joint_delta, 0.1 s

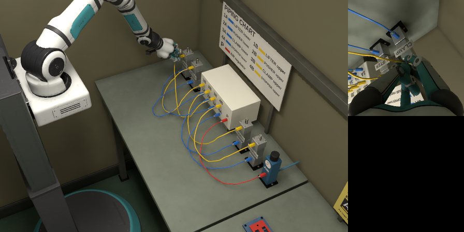R joints -26 63 91 58 -24 -33, 721 234 147, 69 -5 -72, 72 -5 69, 17, tips 0 30 93, 8 -5 148, -1 -6 126, 7 -11 109, -9 -4 148. Torso joints 940. Base. Camera -78 -1137 1398, 34 60 -73, 87 -49 0

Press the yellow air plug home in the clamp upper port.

R499500501484490517509t500498507i492514494m492494488r505496486l508514494 B500500500
